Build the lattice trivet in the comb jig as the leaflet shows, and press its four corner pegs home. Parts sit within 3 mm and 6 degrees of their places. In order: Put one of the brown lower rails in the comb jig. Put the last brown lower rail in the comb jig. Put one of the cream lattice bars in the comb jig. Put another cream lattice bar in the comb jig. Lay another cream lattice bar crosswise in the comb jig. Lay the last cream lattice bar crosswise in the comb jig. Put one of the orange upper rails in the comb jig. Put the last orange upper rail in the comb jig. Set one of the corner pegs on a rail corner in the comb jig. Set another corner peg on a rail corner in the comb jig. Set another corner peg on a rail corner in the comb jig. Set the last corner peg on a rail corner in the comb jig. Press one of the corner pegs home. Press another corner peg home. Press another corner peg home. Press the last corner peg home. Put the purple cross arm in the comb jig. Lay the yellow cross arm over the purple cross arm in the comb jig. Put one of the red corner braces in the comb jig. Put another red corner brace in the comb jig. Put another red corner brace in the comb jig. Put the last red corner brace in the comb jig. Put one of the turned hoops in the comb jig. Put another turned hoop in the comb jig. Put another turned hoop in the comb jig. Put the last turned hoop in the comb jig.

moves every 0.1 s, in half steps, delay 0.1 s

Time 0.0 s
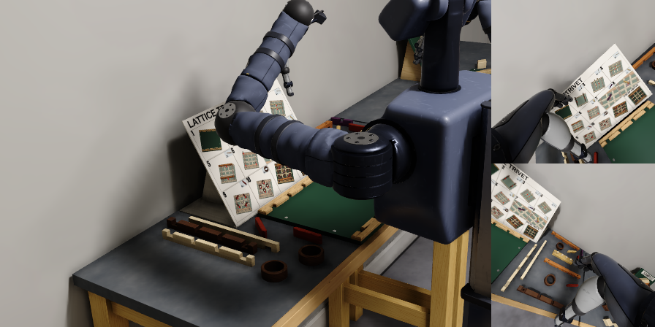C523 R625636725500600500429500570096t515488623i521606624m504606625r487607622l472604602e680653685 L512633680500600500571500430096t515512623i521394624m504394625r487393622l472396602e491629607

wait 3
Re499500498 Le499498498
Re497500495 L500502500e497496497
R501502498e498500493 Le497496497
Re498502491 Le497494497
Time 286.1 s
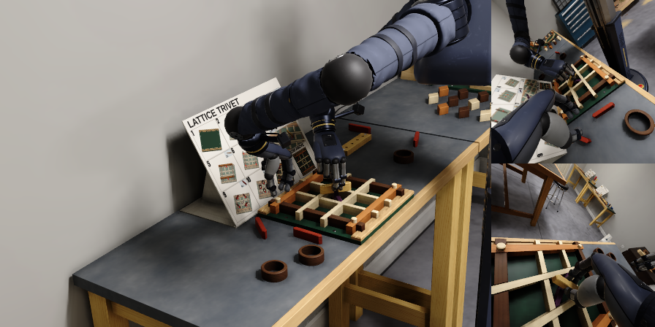C523 R551700676500600498513498401007t515535624i524557626m507557626r490543556l478542551e587645767 L512681635500600500437500423024t515472624i524434626m506434626r490460566l479461559e543597570

Rt501509497m499496498
Rt501508498i499496498
Rt501507498
Rm500497498r500500501l500500501
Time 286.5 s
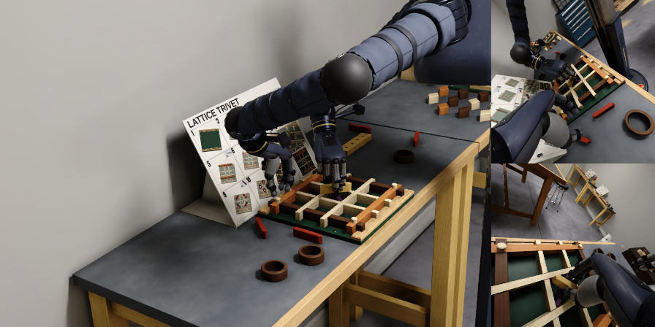C523 R551700676500600498513498401008t515534624i524557626m506557625r490543556l478542551e587645767 L512681635500600500437500423024t515472624i524434626m506434626r490460566l479461559e543597570

Rt501509497m500496498
R502500501t502511496i499495498
R502500499498502499500t502513496i499494498m500495498r500501499
R502500499t502514496i499493498m500494498l500500499
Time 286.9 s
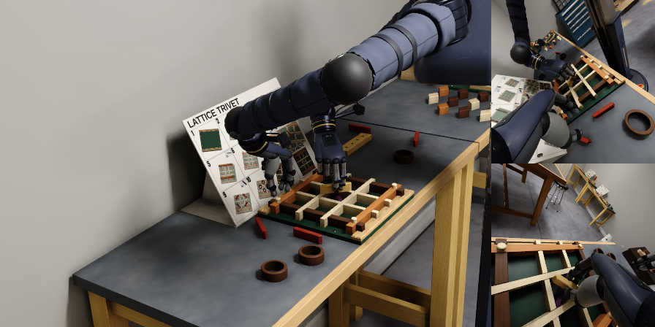C523 R551700676500600498513498401008t515534624i524557625m506557625r490542557l478542552e587645767 L512681635500600500437500423024t515472624i524434626m506434626r490460566l479461559e543597570

R502502499t502516495i499492497m499492497
R502504501
R500504500t501514495m499493496
R500504500t501513496i498493498m500494497
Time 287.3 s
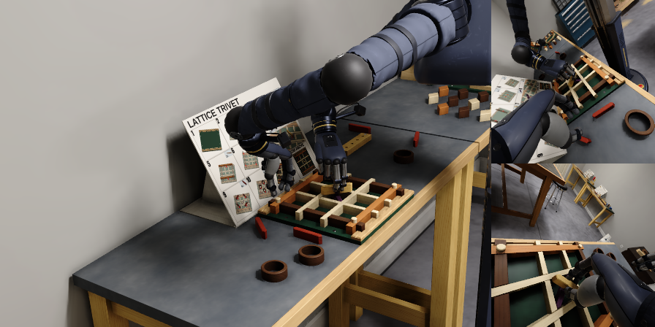C523 R551700676500600497512497401007t515535624i524557625m506557625r490543556l478542551e587646767 L512681635500600500437500423024t515472624i524434626m506434626r490460566l479461559e543597570

Rt501512496i499494498
hold
R500500500t501511497m500495498
hold
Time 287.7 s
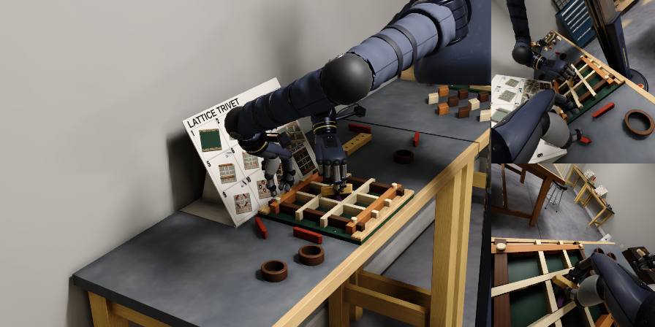C523 R551701676500600497512497401007t515535624i524557625m506557625r490543556l478542551e587646767 L512681635500600500437500423024t515472624i524434626m506434626r490460566l479461559e543597570

hold
R499500502499500498500t501511497i498495499
R499500502499498498500t501510497
hold
